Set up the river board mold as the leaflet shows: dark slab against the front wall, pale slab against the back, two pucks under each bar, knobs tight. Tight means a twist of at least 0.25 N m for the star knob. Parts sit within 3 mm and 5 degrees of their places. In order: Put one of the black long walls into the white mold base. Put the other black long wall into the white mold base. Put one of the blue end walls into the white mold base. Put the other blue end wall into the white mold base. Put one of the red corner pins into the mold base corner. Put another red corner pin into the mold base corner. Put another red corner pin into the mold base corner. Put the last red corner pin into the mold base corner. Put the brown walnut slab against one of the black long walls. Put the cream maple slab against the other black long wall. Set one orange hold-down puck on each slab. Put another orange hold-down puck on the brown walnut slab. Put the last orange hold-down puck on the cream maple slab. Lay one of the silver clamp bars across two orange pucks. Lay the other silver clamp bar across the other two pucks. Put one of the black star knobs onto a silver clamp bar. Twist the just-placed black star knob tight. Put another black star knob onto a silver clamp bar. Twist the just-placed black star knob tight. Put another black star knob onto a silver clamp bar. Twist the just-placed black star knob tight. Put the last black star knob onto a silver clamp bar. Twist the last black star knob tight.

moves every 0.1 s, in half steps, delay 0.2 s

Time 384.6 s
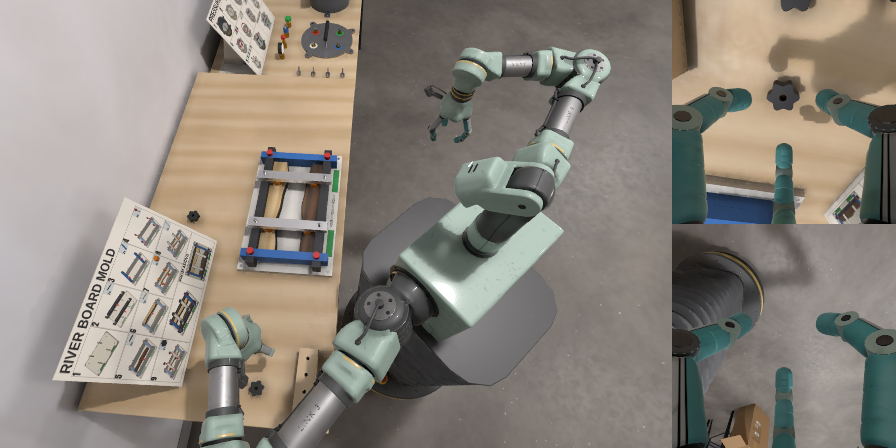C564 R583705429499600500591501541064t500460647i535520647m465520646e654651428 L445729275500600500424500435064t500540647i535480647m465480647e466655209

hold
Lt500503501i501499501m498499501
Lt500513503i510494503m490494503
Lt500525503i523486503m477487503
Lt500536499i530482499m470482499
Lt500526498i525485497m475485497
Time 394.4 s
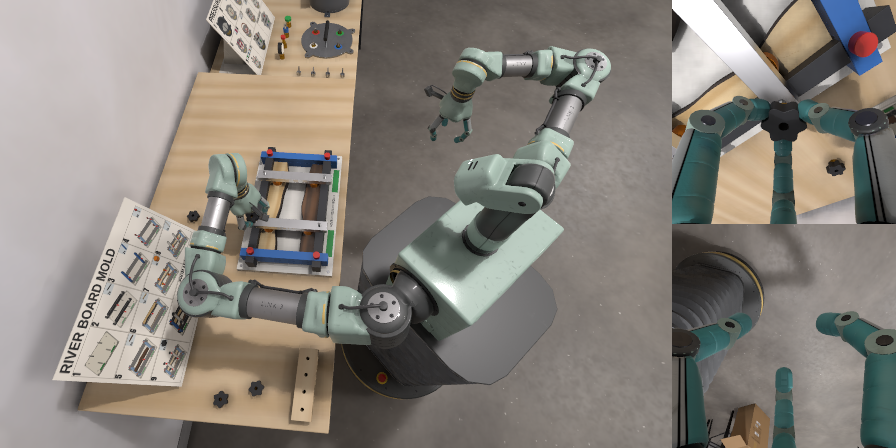C564 R583705429499600500591501541064t500460647i535520647m465520646e654650428 L437719363501600501479501402027t500521645i519489646m482489646e433672293

L502502496
L502502496
L500502496
L500502496
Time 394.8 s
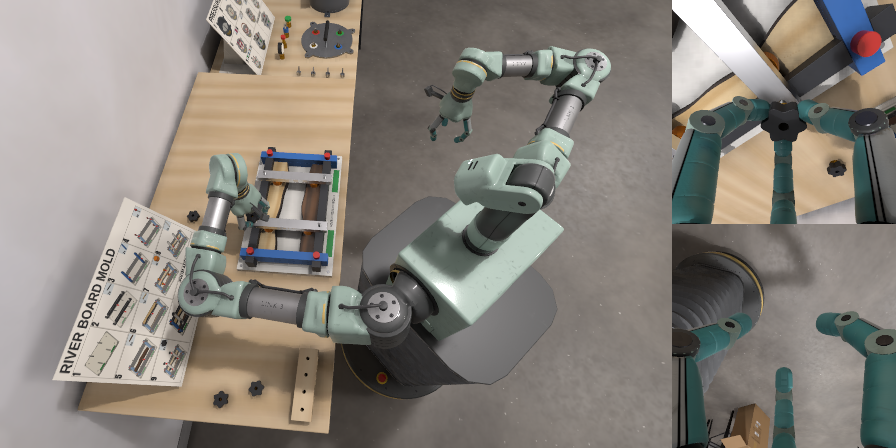C564 R583705429499600500591501541064t500460647i535520647m465520646e654650428 L437719364501600501479501402027t500521645i518489646m482489646e433672294

L500504496
L499498497
hold
hold
hold
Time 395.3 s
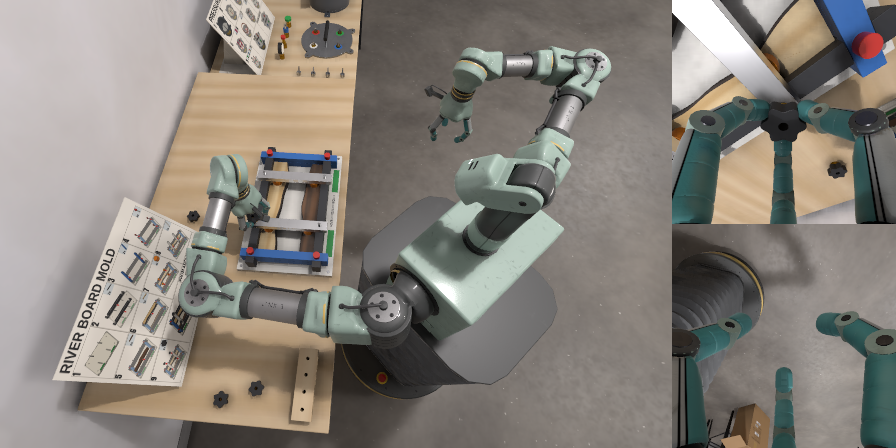C564 R583705430499600500591501541064t500460647i535520647m465520646e654650428 L437720364501600501479501402027t500521645i518489646m482489646e433673293

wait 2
L500496496502510501500
L500498496502542501500
L499500497502576501500
L499502497499602502500
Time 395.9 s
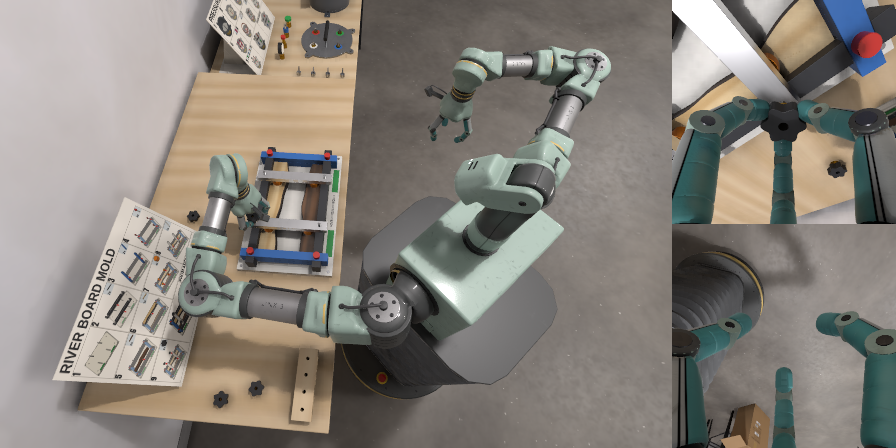C564 R583705429499600500591501541064t500460647i535520647m465520646e654650428 L437720364501600501479501402027t500521645i518489646m482489646e433672293

L499502497499610502500
L499502497501612503500
L501502498502612501500
L501502498501612503500t500474485i461520469
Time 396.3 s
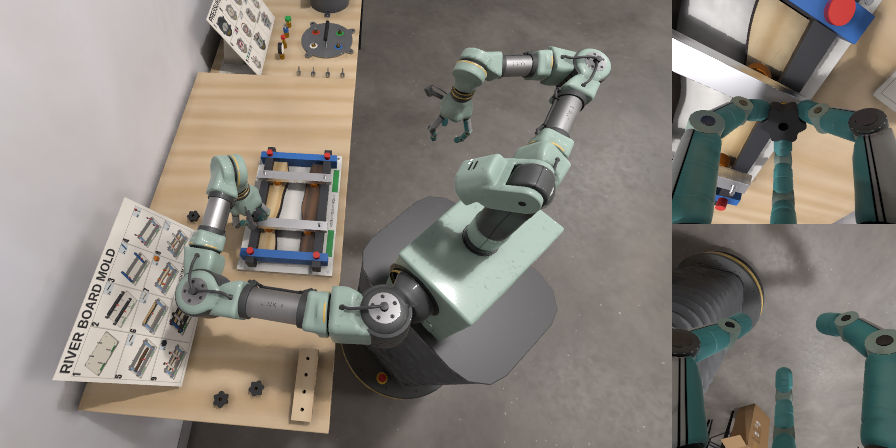C564 R583705429499600500591501541064t500460647i535520647m465520646e654650428 L437720364501600501435501424027t500521645i518489646m482489646e433669293

L501500498501612503500
L501500498501612503500
L501500498499610502500
L500500496499584502500
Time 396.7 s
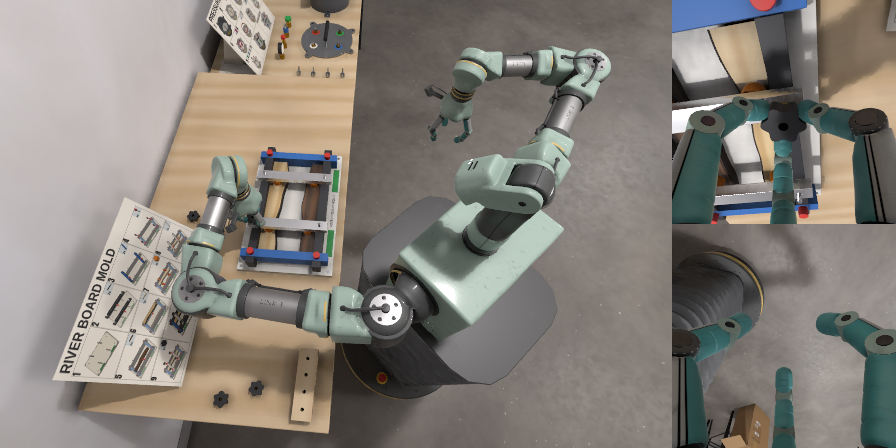C564 R583705429499600500591501541064t500460647i535520647m465520646e654650428 L437721364501600501402501478027t500521645i518488646m482489646e433666292

L501498498500548500500
L499498497
hold
hold
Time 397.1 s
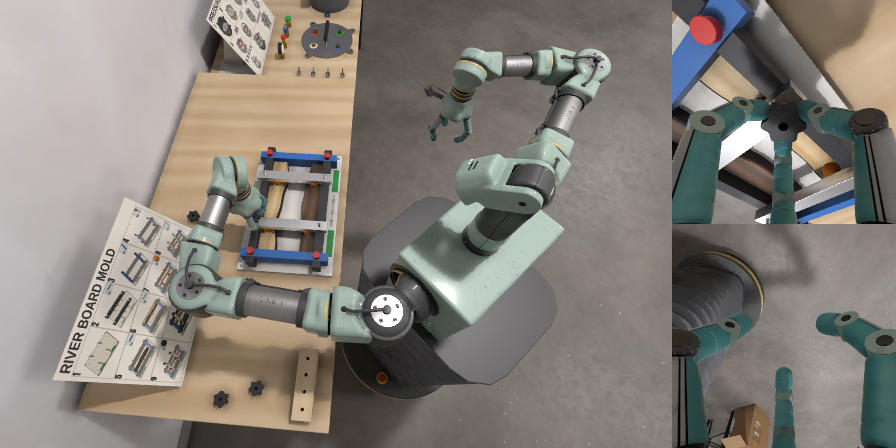C564 R583705429499600500591501541064t500460647i535520647m465520646e654650428 L437721364500600501404500527027t500521645i518488646m482489646e433663293

L501498498500502500500
L501500498502522501500
L501502498501550503500
L502502496501574503500
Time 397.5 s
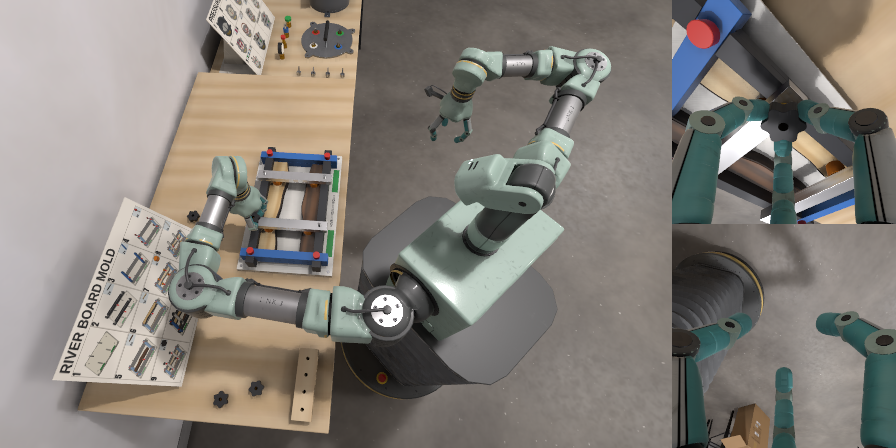C564 R583705429499600500591501541064t500460647i535520647m465520646e654650428 L437721364501600501405500532027t500521645i518488646m482489646e433663292

L501500498501584503500
L501502498500588500500
L501502498500588500500
L502500496501588503500
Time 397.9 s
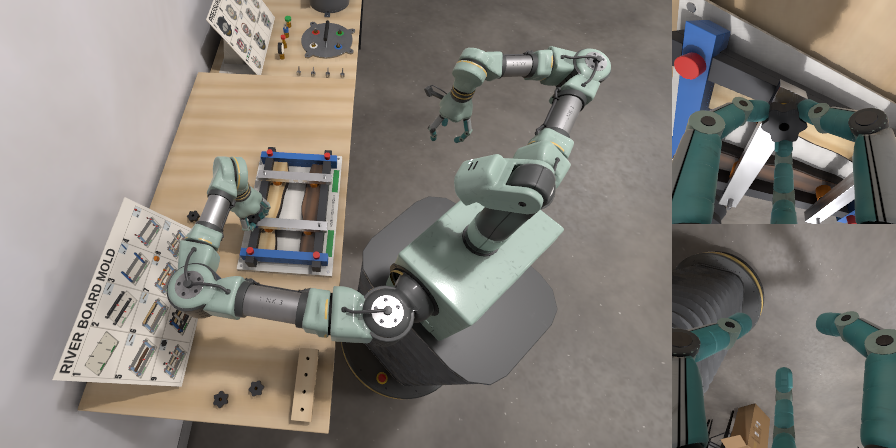C564 R583705429499600500591501541064t500460647i535520647m465520646e654650428 L437722364500600501425499566027t500521645i518488646m482489646e433662292

L502500496501588503500
L502502496501588503500
L502502496502586501500
L502502496502564501500
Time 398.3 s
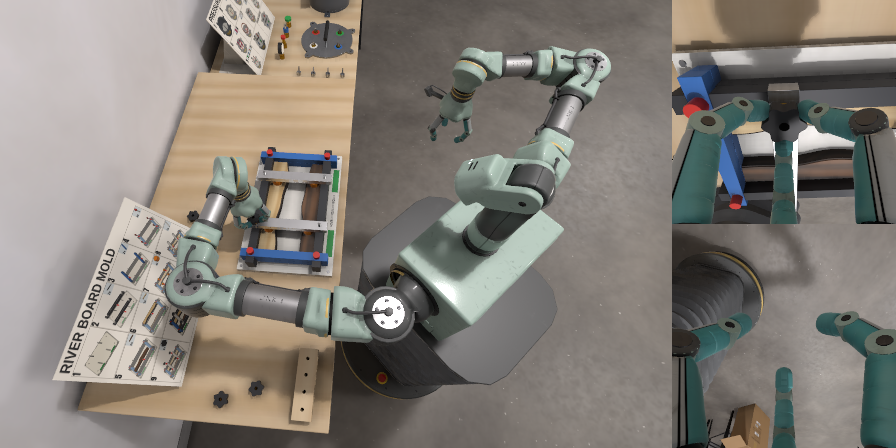C564 R583705429499600500591501541064t500460647i535520647m465520646e654650428 L437722364500600501466499594027t500522645i518488646m482489646e433659293

L502500496502538501500
hold
hold
hold
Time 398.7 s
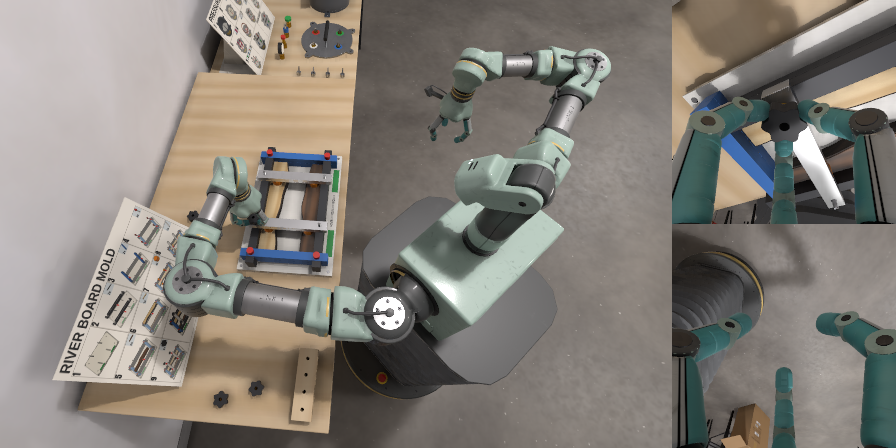C564 R583705429499600500591501541064t500460647i535520647m465520646e654650428 L438722364500600501500499600027t500522645i518488646m482489646e433657293

L502500496500502500500
L502500496500528500500
L502500496502562501500
L502498496502592501500t500474486i462521470m540520467
L502498496502608501500
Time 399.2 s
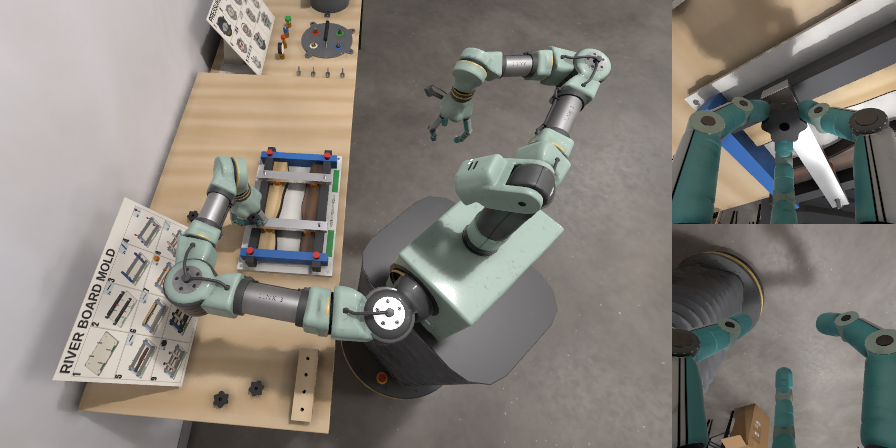C564 R583705429499600500591501541064t500460647i535520647m465520646e654650428 L438722364500600501502499600027t500522645i518488646m482489646e433657293

L502498496501612503500
L500498496502612501500
L500498496502612501500
L500498496502612501500
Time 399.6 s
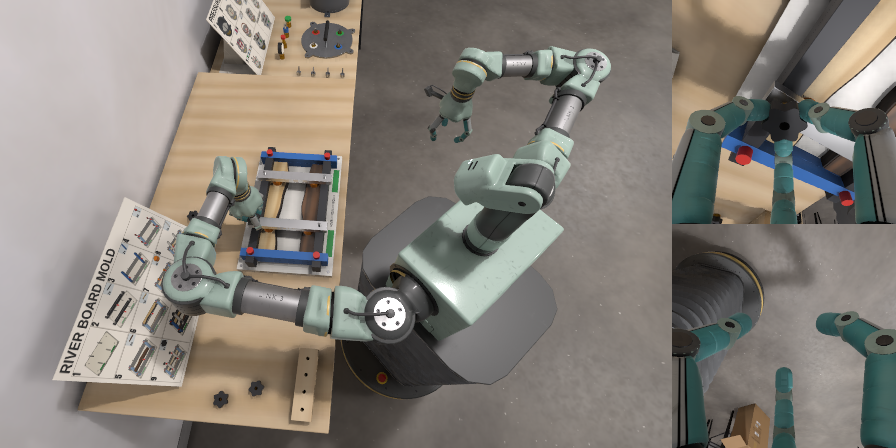C564 R583705429499600500591501541064t500460647i535520647m465520646e654650428 L438722364500600501556499583027t500522645i518489646m482489646e433654293

L500498496501614503500
L500498496501614503500
L500498496499596502500
L500498496500562500500
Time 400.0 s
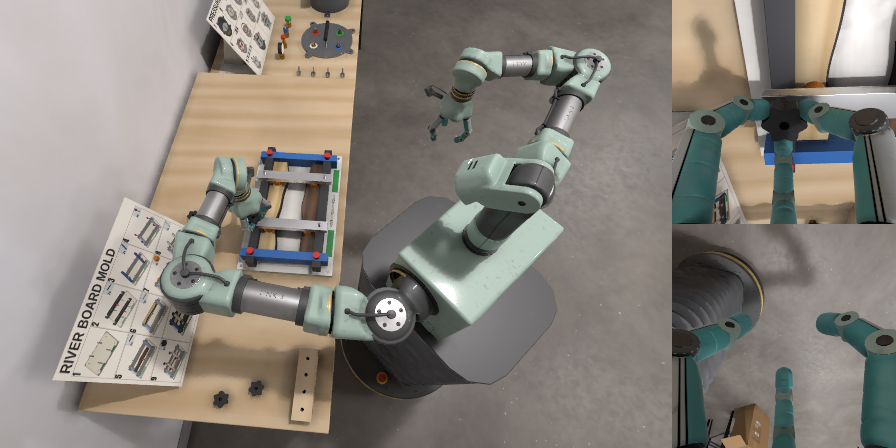C564 R583705430499600500591501541064t500460647i535520647m465520646e654650428 L438722364500600502595500533027t500522645i519489646m483489646e433652293

hold
hold
hold
hold
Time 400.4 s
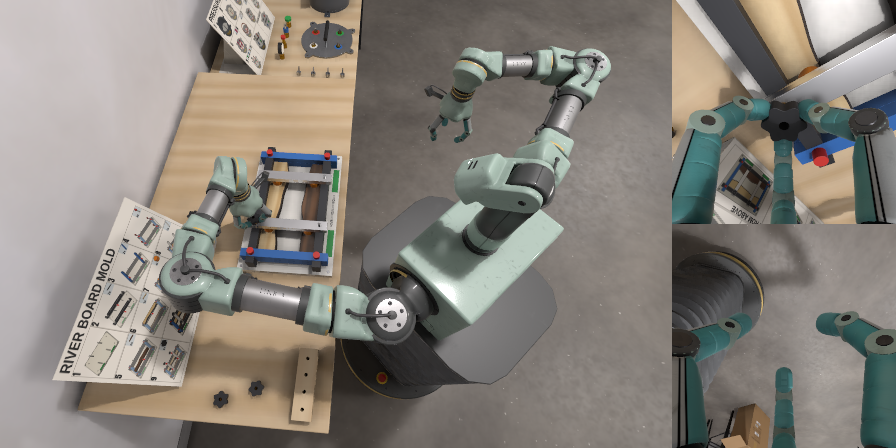C564 R583705430499600500591501541064t500460647i535520647m465520646e654650428 L438722364500600502600500491027t500522645i519489646m483489646e433650293

Lt500476487i467519476m532520476
Lt500481491i473516483m526516483
Lt500486494i479512488m521513488
Lt500489495i482510491m518511491
Lt500490496i484509492m515509492
Lt500492497i486508494m513508494
Lt500492497i487507494m512507494
Lt500493498i488506495m511507495
Lm511506495
Lt500494497i489506495m510506495
Lt500494498
Li489505496m510506496
Lm509506496
hold
L500498496i490505496
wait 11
L502498496500506500500
L502498496500518500500
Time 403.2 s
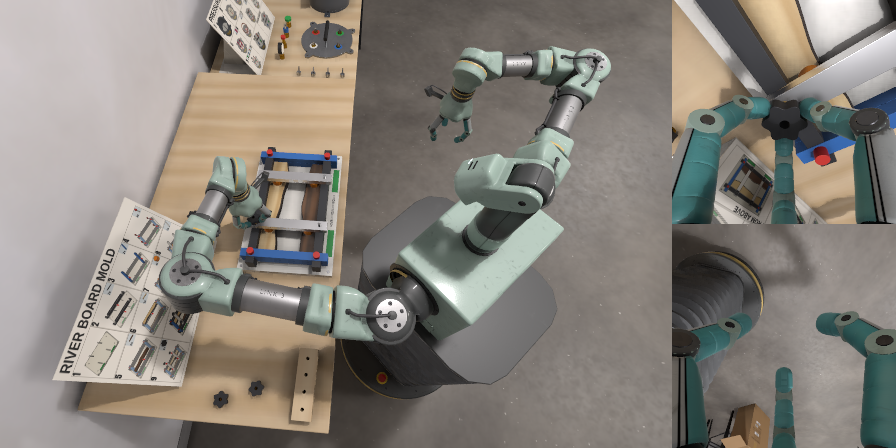C564 R583705429499600500591501541064t500460647i535520647m465520646e654650428 L437722364500600502599500489029t500524646i520489647m482489647e433650293

L502498496500530500500
L500498496500536500500
L500498496500538500500
L501498494499540502500
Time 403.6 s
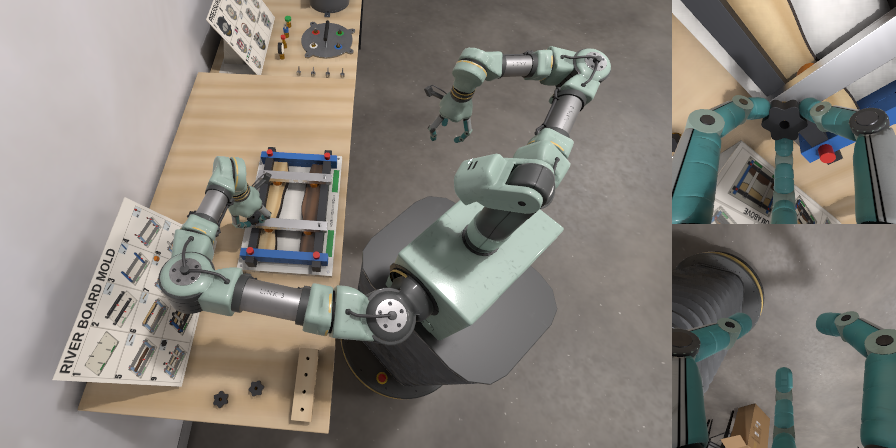C564 R583705429499600500591501541064t500460647i535520647m465520646e654650428 L437722364500600502598500478029t500524646i520489647m482490647e433650293

L503498495499540502500
L503498495500540500500
L502498496500540500500
L500498496500540500500
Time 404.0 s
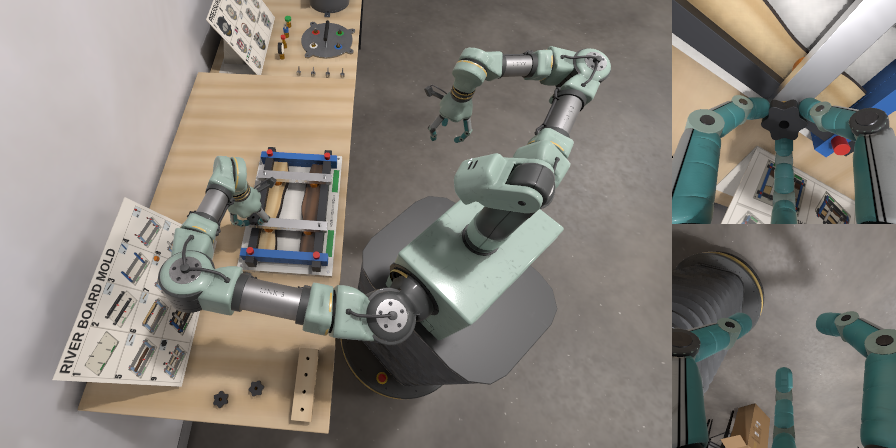C564 R583705430499600500591501541064t500460647i535520647m465520646e654650428 L437722364500600502590501457029t500524646i520489647m482490647e434649293

L500498496500540500500
L500498496500540500500
L500498496500534500500t500495498i491507496m510505496
hold
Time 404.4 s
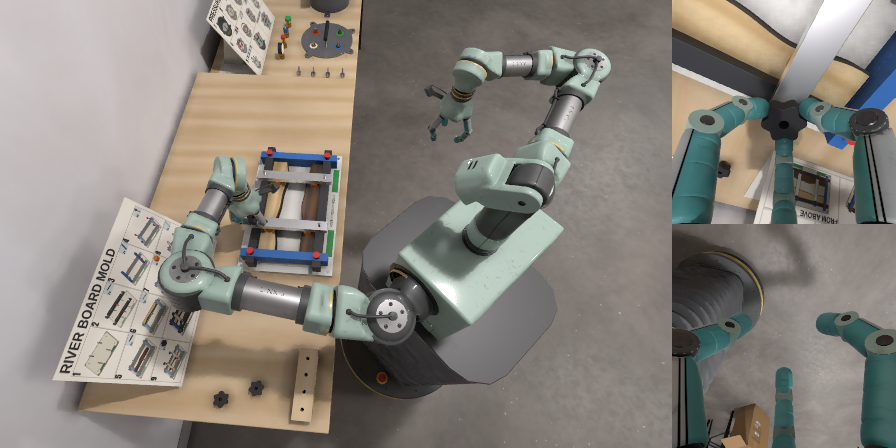C564 R583705429499600500591501541064t500460647i535520647m465520646e654650428 L437722364501600502578501437029t500523646i520488647m482489647e434648293

hold
hold
hold
L502498496500500500500t500497499i495504498m505503498
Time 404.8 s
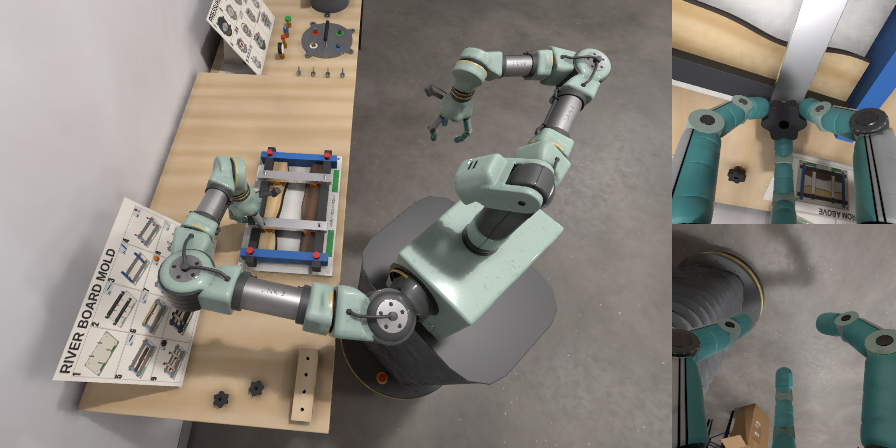C564 R583705430499600500591501541064t500460647i535520647m465520646e654650428 L437722364501600502569501428029t500524646i520489647m482489647e434648293

Lt500499500i499500500m501500500
Lt500501500i501499500m499499500
L499498497t500503500i502499500m498499500
Lt500504500i503499500m497499500
Li503499500m497499500
Lt500501500
Li502499499m497498499
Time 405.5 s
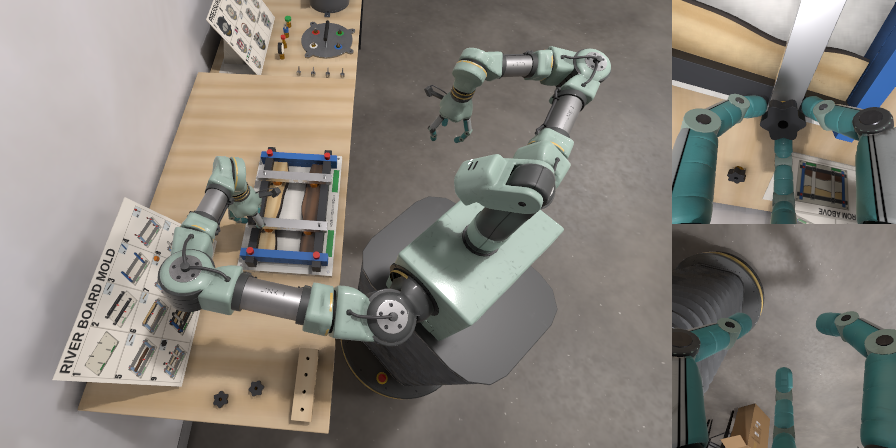C564 R583705429499600500591501541064t500460647i535520647m465520646e654650428 L437722363501600502569501428035t500526646i523487647m479487647e434648294

Li501499499
Lm498499500
Lt500501500m499500500
hold
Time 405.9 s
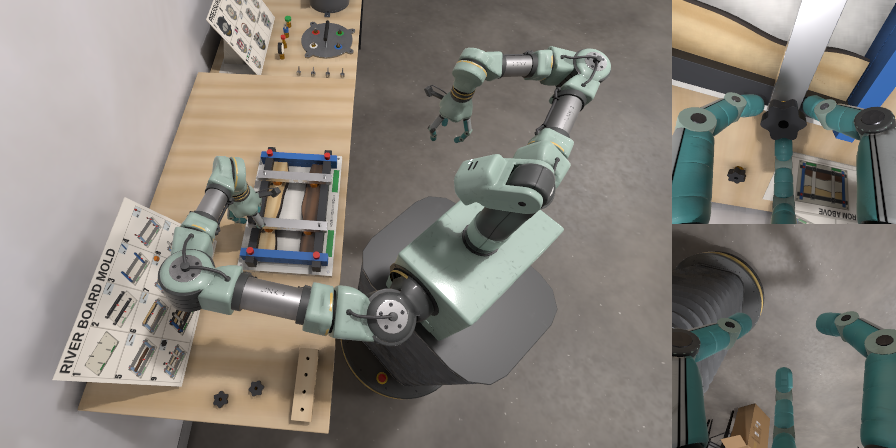C564 R583705429499600500591501541064t500460647i535520647m465520646e654650428 L437722364501600502569501428041t500528646i525486647m476485647e434648294

Li499500500
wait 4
L502498496500488500500
L502498496500464500500
L502498496500440500500
L501498498501424498500
L503498499501420498500
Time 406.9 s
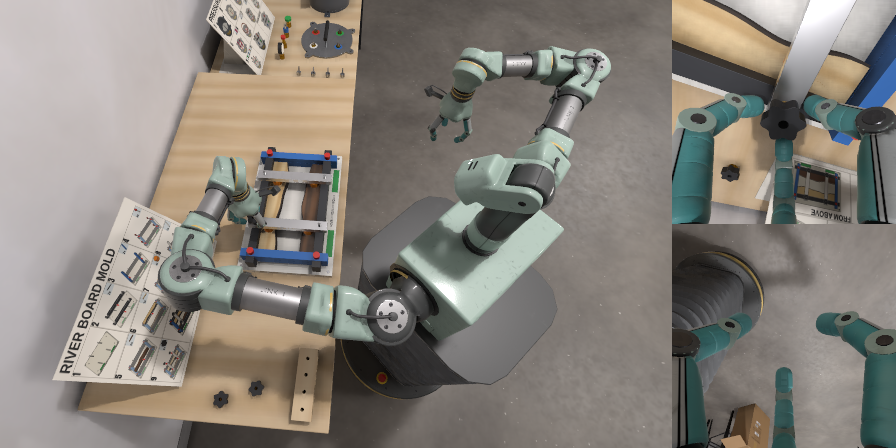C564 R583705429499600500591501541064t500460647i535520647m465520646e654650428 L437722363501600502576501435041t500529647i524486647m475486646e434648294

L504498497501418498500
L502498496500420500500
L501496498500420500500
L501496498501420498500
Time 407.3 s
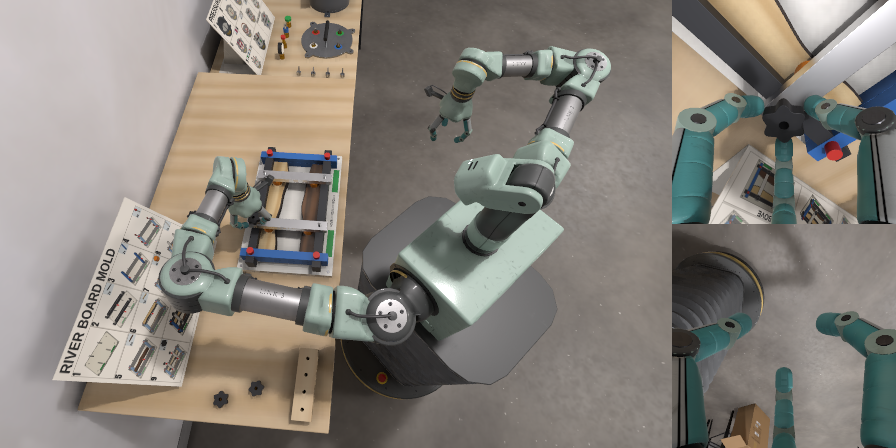C564 R583705429499600500591501541064t500460647i535520647m465520646e654650428 L438722364500600502597500476041t500529647i524486647m475486646e433649293

L501498498499418497500
L501498498501418498500
L499498497500420500500
L499498497500420500500
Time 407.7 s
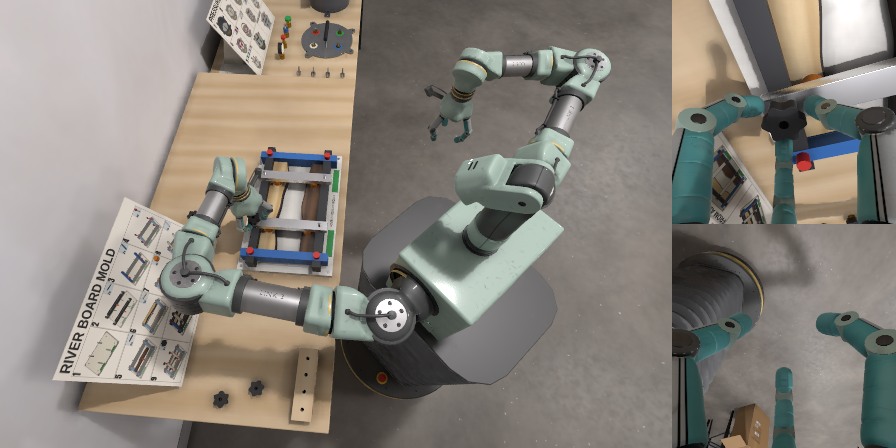C564 R583705429499600500591501541064t500460647i535520647m465520646e654650428 L438721364500600502599499516041t500529647i524486647m475486646e433651293

L502498496501420498500
L502498496501418498500
L502498496501418498500
L501498498498418499500
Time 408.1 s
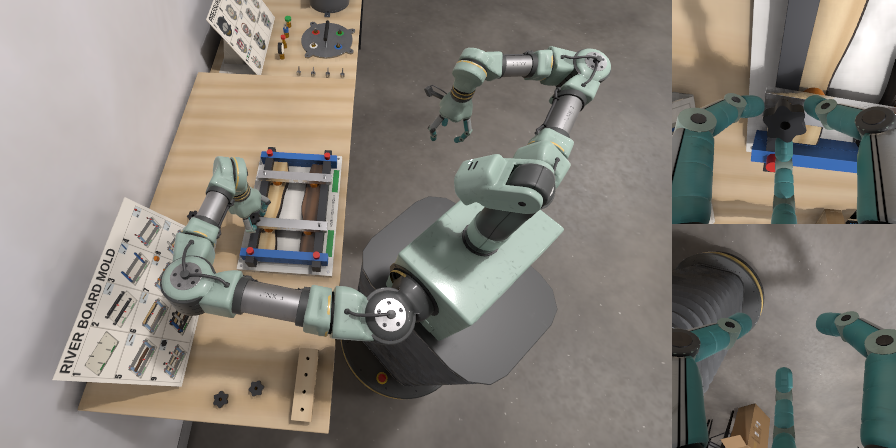C564 R583705429499600500591501541064t500460647i535520647m465520646e654650428 L437722364500600502578499563041t500529647i524486647m475486646e433653293

L501498498498420499500
L500498500500420500500
L501498498501420498500
L499498497501420498500
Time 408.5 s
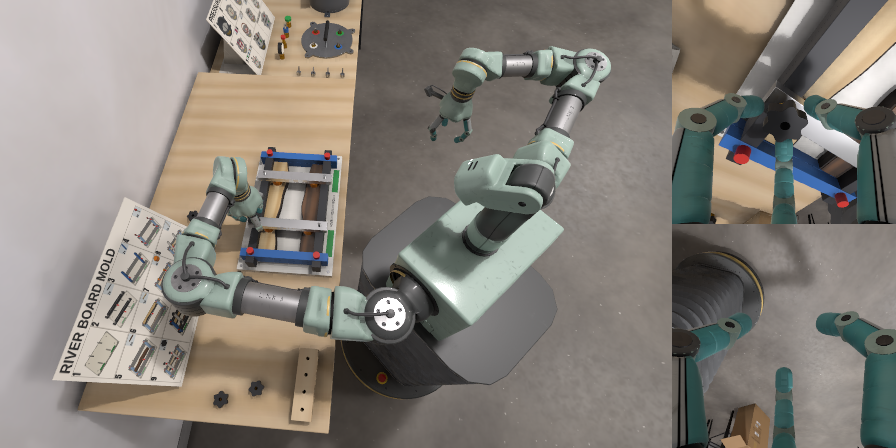C564 R583705429499600500591501541064t500460647i535520647m465520646e654650428 L437722364500600501541499591041t500529647i524486647m475486646e433655293

L500498496501420498500
L500498496498418499500
L502496496500418500500
L501496498500418500500
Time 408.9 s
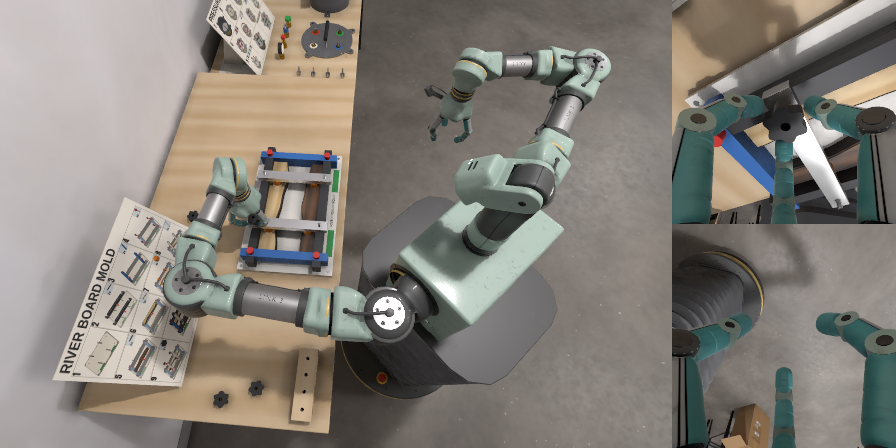C564 R583705429499600500591501541064t500460647i535520647m465520646e654650428 L437722364500600502502498600041t500529647i524486647m475486646e433657292

L503498499501420498500
L501498498501420498500
L501498498501432498500
L501498498500456500500
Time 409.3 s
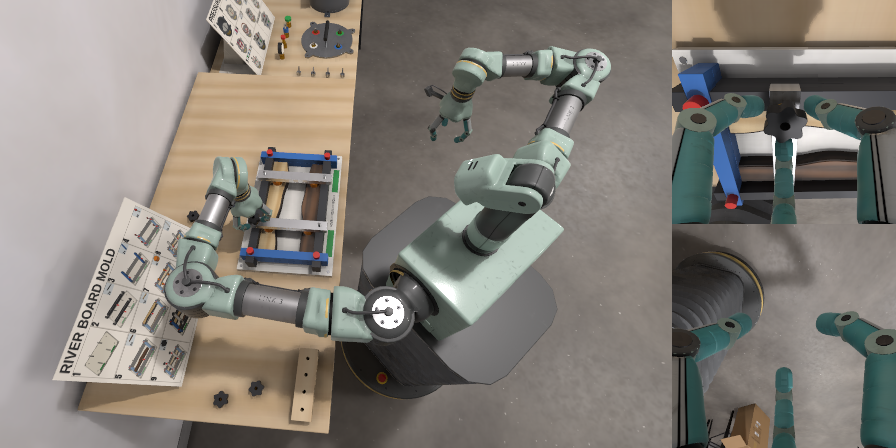C564 R583705429499600500591501541064t500460647i535520647m465520646e654650428 L437722364500600501451499587041t500529647i524486647m475486646e433659292

L501498498500480500500
hold
hold
hold
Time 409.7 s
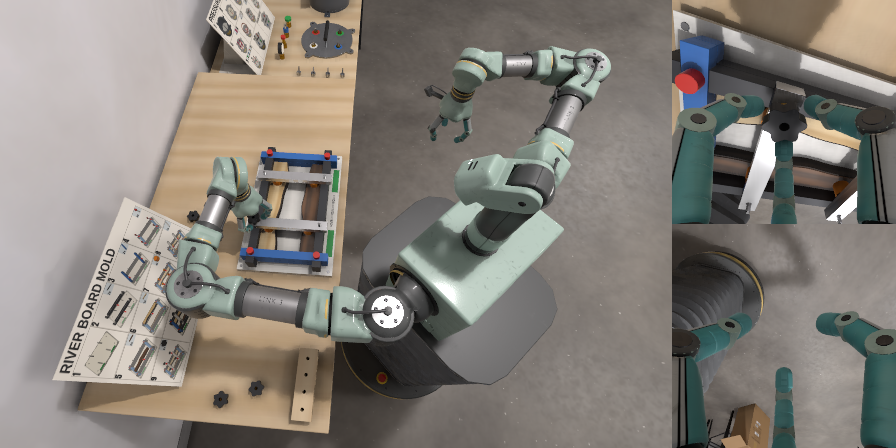C564 R583705429499600500591501541064t500460647i535520647m465520646e654650428 L437722364500600501431499572041t500529647i524486647m475486646e433661292

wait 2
Lt500495500i496503500m504502500
hold
Lt500495500i496503500m504502500
Lt500495500i496503500m504502500
Lt500499500i496502500m500501500
Lt500498499i497501499m503502499
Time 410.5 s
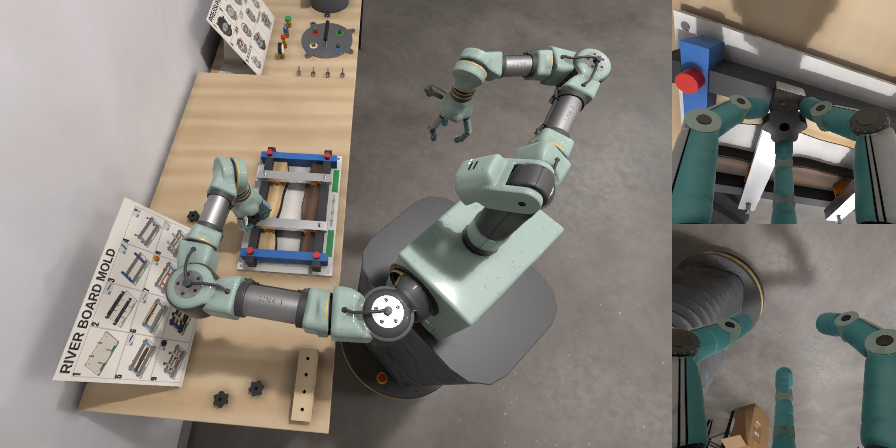C564 R583705429499600500591501541064t500460647i535520647m465520646e654650428 L437722364500600501431499572033t500524647i521488647m478487647e433661292

Lt500495498i493504497m507504497
Li494503497m506504497
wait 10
Lt500495498i494503497m506504497
hold
Li494504497m507504497
hold
hold
Lt500495498i493504497
hold
hold
L502496496500514500500
L502496496500546500500
L502496496500576500500
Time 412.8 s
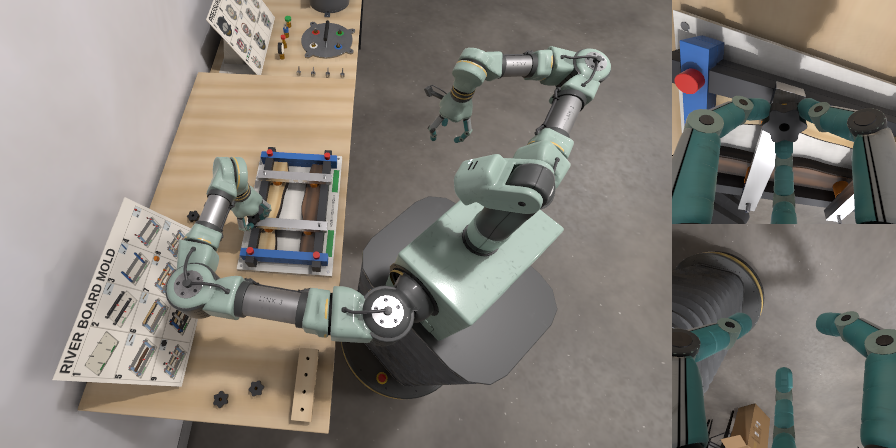C564 R583705429499600500591501541064t500460647i535520647m465520646e654650428 L437722364500600501431499572030t500522646i519489646m479488646e433661292

L503496499499596502500
L503498499501602503500t500494498m508503497
L503496499501604503500m509503497
L504498497502606501500i493505497
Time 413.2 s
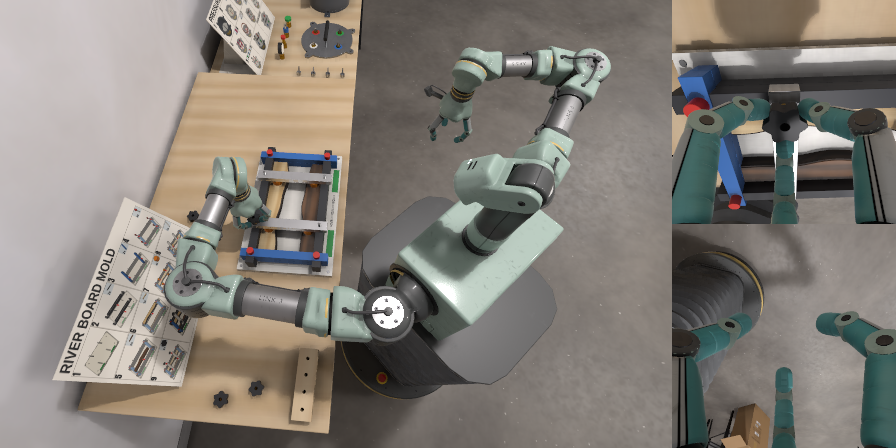C564 R583705429499600500591501541064t500460647i535520647m465520646e654650428 L437722364500600501466499594030t500523646i519489646m479489646e433659292

L502496496500606500500m508504497
L502496496499606502500
L499496497499604502500
L501496498501604503500
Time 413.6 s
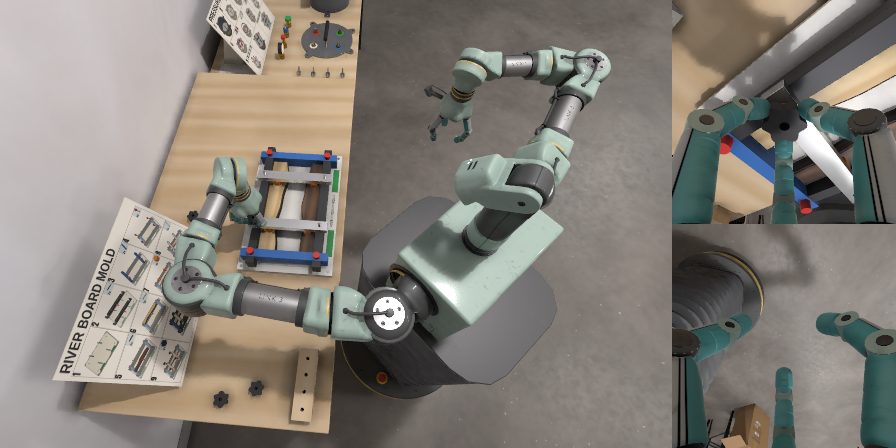C564 R583705429499600500591501541064t500460647i535520647m465520646e654650428 L437722364500600502525498597030t500523647i520489646m480488646e433656292

L502496496502604501500
L502496496502604501500
L502496496502604501500
L501498498501604503500
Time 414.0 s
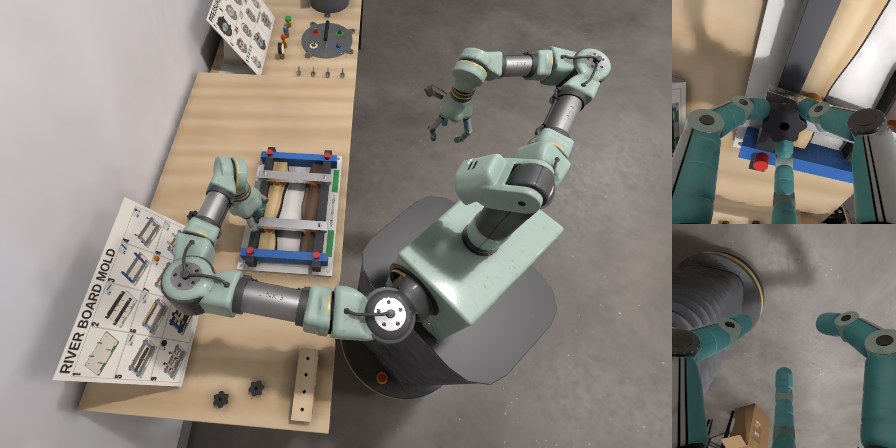C564 R583705429499600500591501541064t500460647i535520647m465520646e654650428 L438722364500600502575499566030t500523647i519489646m480488646e433654293

L501498498501604503500
L501496498499604502500
L499496497499606502500
L500496496499606502500
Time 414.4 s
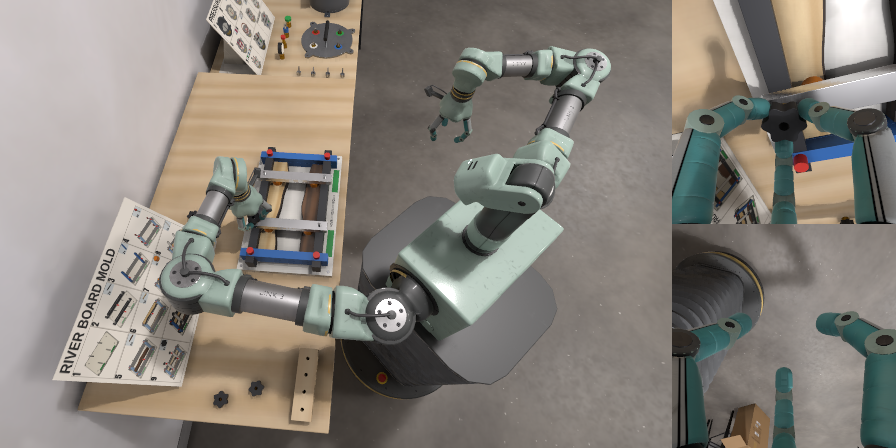C564 R583705429499600500591501541064t500460647i535520647m465520646e654650428 L438722364500600502599500513030t500523647i520489646m480488646e433651293

L500498496501606503500
L502496496502604501500
L502496496502588501500
L501496498500558500500
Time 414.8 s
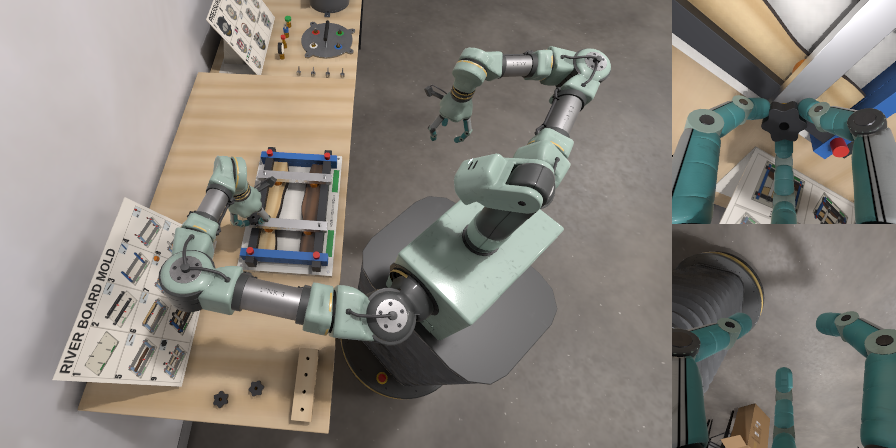C564 R583705430499600500591501541064t500460647i535520647m465520646e654650428 L438722364500600502589501454030t500523647i520489646m480488646e434649294

hold
hold
hold
hold
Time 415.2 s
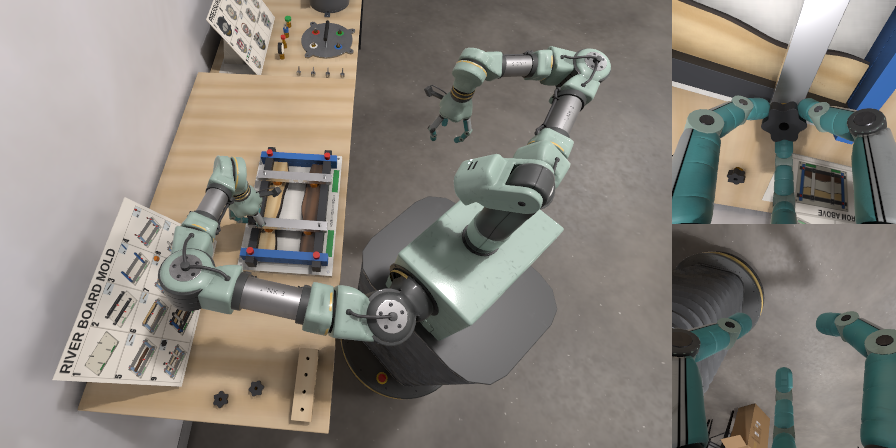C564 R583705429499600500591501541064t500460647i535520647m465520646e654650428 L438722364501600502569500428030t500522647i519489647m480488646e434648294

L501498498t500497499i496503498m504502499
Lt500499500i499500500m501500500
Lt500501500i501499500m499499500
Lt500503500i502499500m498499500
Lt500504500i503498500m497498500
Li503498500
Lt500502500i503498500
Li502499500
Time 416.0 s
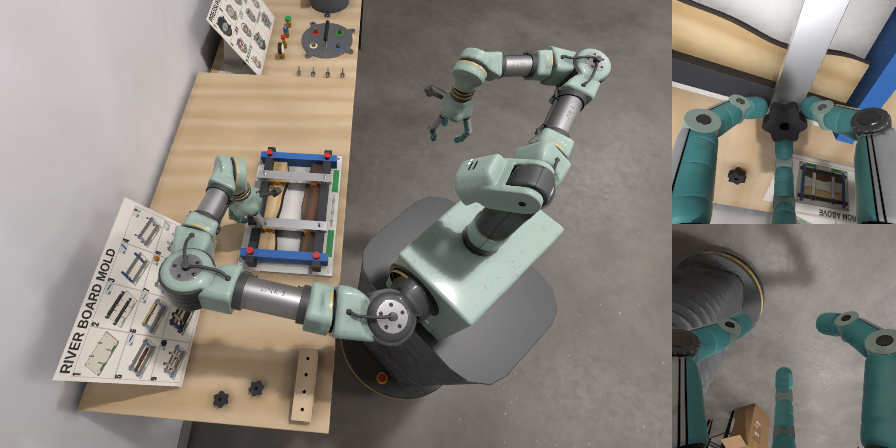C564 R583705429499600500591501541064t500460647i535520647m465520646e654650428 L438722364501600502569501428037t500527647i522487647m477487647e434648294

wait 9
L502498496500488500500
L500498496500464500500
L500498496500440500500
L499498497501426498500
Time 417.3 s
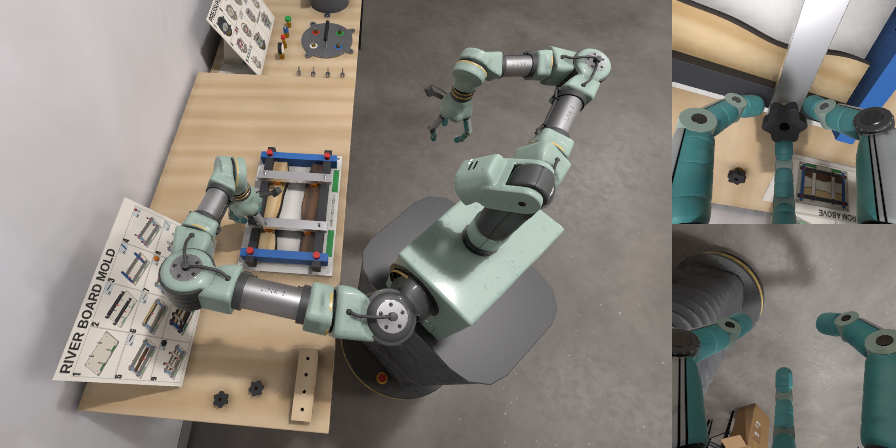C564 R583705429499600500591501541064t500460647i535520647m465520646e654650428 L438722364501600502570501429040t500528647i524486647m476486647e434648294

L501498498501420498500
L501498498501420498500
L502498496499420497500
L502496496500420500500
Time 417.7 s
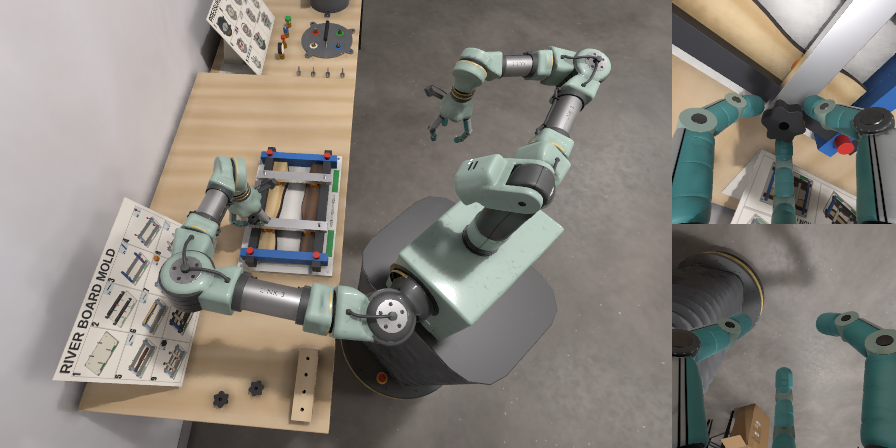C564 R583705429499600500591501541064t500460647i535520647m465520646e654650428 L438722364501600502591500459040t500528647i524486647m476486647e434649293

L500496496500418500500
L500498496500418500500
L501498498501418498500
L500498500501420498500
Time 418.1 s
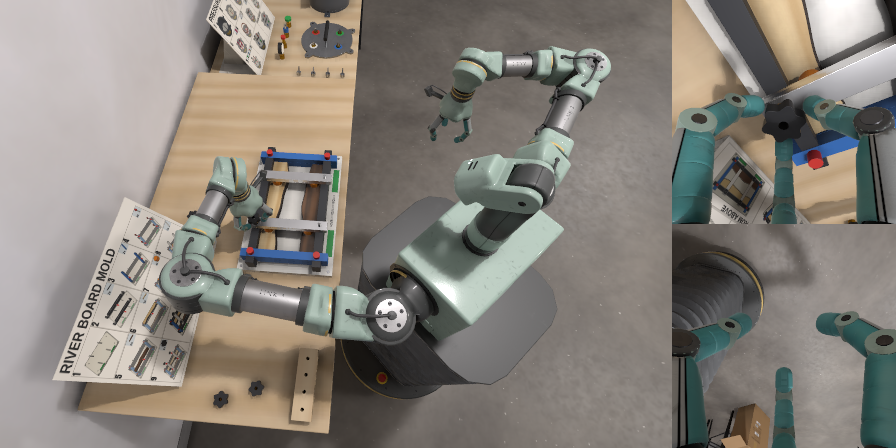C564 R583705429499600500591501541064t500460647i535520647m465520646e654650428 L438722364500600502600500504040t500528647i524486647m476486647e433651293

L500498500501420498500
L501498498499420497500
L500498496499420497500
L500498496500418500500
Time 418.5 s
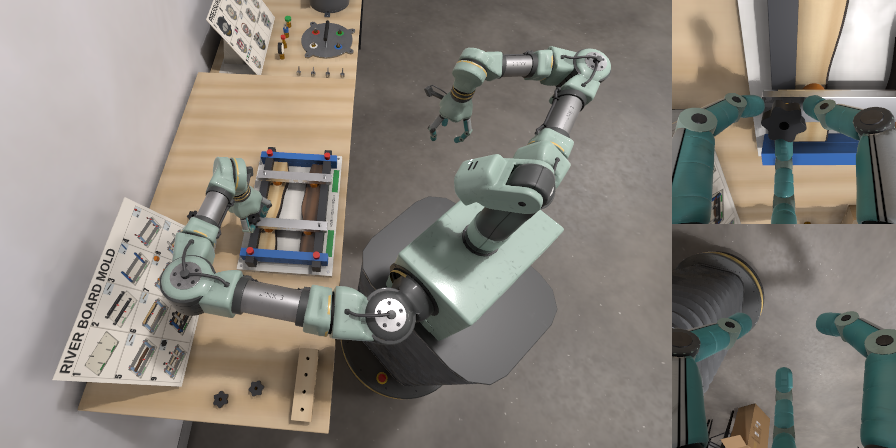C564 R583705429499600500591501541064t500460647i535520647m465520646e654650428 L438722364500600503590499544040t500528647i524486647m476486647e433653293

L502496496500418500500
L502498496500418500500
L501498498501420498500
L501498498501420498500
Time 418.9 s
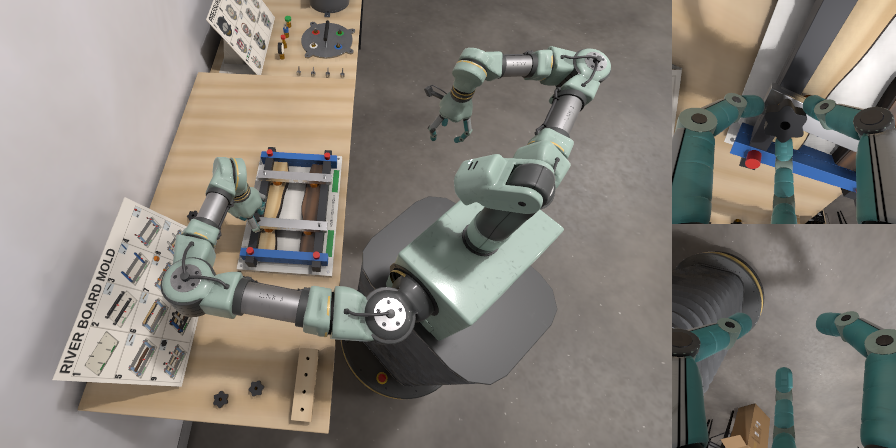C564 R583705429499600500591501541064t500460647i535520647m465520646e654650428 L437722364500600502561498579040t500528647i524486647m476486647e433654292

L501498498501420498500
L501498498498420499500
L501498498498418499500
L501496498498418499500
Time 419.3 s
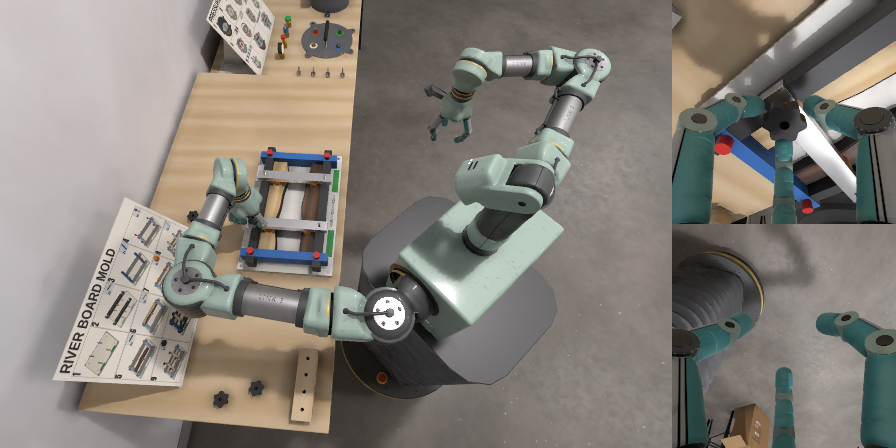C564 R583705429499600500591501541064t500460647i535520647m465520646e654650428 L438722364500600502513498599040t500528647i524486647m476486647e433657292

L501498498501418498500
L501498498501420498500
L501498498501420498500
L501496498500432500500
